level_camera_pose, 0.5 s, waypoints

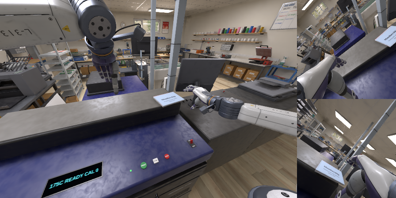R 244 315 508, -22 74 63, -25 -67 70, 96, tips 15 -12 123, 21 106 124, 4 106 125, -13 106 122, -28 103 103. L -133 159 362, 0 100 0, 34 0 -94, 96, tips 15 12 123, 21 -106 124, 4 -106 125, -13 -107 122, -28 -104 102. Base. Head -20 32. Camera 446, 0 53 85, 100 0 0
R561579377478574563475433570096t500500500i500500500m500500500r500500500l500500500 L467540341500600500534500406096t500500500i500500500m500500500r500500500l500500500 B500500500 E500500

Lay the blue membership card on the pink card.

done
